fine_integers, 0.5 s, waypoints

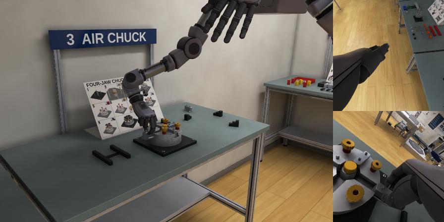R 443 -198 939, 0 1 -100, -32 95 1, 14, tips 15 33 124, 22 62 125, 5 61 125, -12 43 55, -28 40 50. L 447 331 1402, -6 -50 -87, -78 -52 35, 29, tips 55 -104 74, 30 -143 97, 5 -154 102, -20 -144 98, -44 -120 89. Base. Camera 879 924 1410, -40 -86 -30, -91 42 1
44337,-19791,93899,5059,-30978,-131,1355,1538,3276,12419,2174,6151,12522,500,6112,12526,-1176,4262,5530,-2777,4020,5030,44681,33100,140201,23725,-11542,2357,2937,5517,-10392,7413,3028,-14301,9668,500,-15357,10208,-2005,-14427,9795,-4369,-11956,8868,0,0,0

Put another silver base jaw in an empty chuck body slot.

43004,-20235,93854,5058,-30976,-130,29,2144,7091,10511,1976,4077,11635,500,4176,11533,-1166,4266,5523,-2735,3945,5083,44712,33083,140204,23727,-11545,2363,2915,5524,-10388,7415,3068,-14255,9748,500,-15327,10225,-1985,-14421,9818,-4381,-12209,8505,9,4,0
